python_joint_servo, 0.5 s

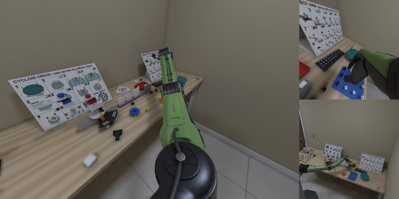R joints 72 67 39 -84 42, 380 -820 160, 17 -8 -98, -14 -99 5, 11, tips 15 28 124, 16 65 125, 6 43 74, -10 40 66. Torso joints 495. Base. Head -60 35. Camera 94 -77 468, 41 -71 -57, -87 -50 0
arm.servo_j([1.252, 1.162, 0.688, -1.461, 0.728])
arm.gripper.move(0.011)
arm.move_thumb(0.015, 0.028, 0.124)
arm.move_index(0.016, 0.065, 0.125)
arm.move_middle(0.006, 0.043, 0.074)
arm.move_ring(-0.010, 0.040, 0.066)
torso.move(0.495)
base.move(0.000, 0.000, 0.000)
head.move(-1.047, 0.612)

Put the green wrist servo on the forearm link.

arm.servo_j([1.108, 1.047, 0.618, -1.381, 0.987])
arm.gripper.move(0.014)
arm.move_thumb(0.015, 0.026, 0.124)
arm.move_index(0.015, 0.068, 0.125)
arm.move_ring(-0.010, 0.041, 0.065)
head.move(-1.047, 0.613)
